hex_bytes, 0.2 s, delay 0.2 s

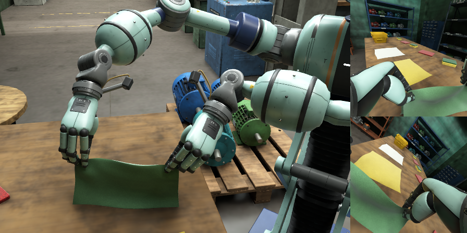R -200 412 575, -12 98 -15, -8 -16 -98, 0, tips 15 38 125, 22 51 126, 3 48 125, -12 47 122. L -9 413 556, -61 79 0, 7 5 100, 0, tips 16 -39 125, 16 -53 126, 7 -44 66, -10 -42 58. Camera 521, 0 47 88, 100 0 0

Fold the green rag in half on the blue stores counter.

7E38547FC7B07F1865FFF8008008008008008008008008008008008008237597FA7F6808857FFF8067F37FA80680D7FA8008007F38008007F1
